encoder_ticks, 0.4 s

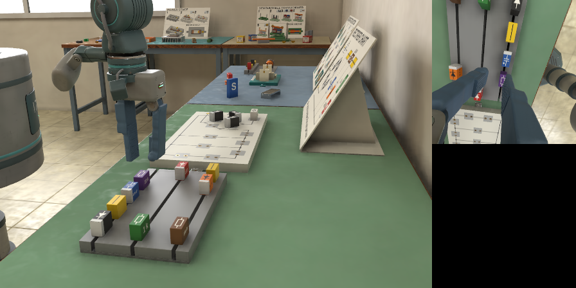R joints 48 43 120 2 17 -100, 339 -335 94, 0 1 -100, -77 64 0, 32. Torso joints 280. Base. Camera 221 -1076 356, 33 89 -32, 94 -35 -2
2591,2543,3411,2071,2240,910,32,280,0,0,2048

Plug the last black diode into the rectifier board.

2735,2570,3343,2051,2275,709,32,280,0,0,2048
